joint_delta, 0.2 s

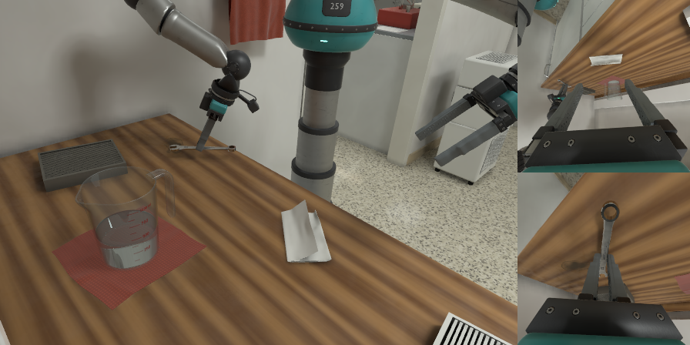R joints 63 72 -122 136 -147 85 -10, 165 -320 940, 1 -40 -92, 100 5 -1, 13. L joints 65 54 -72 83 120 -67 -71, 452 140 1103, 1 -72 -69, 100 6 -4, 80. Torso joints 421. Camera 1064 -143 1390, -86 -2 -51, -4 100 3

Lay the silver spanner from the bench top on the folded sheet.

R527454519486522516434487
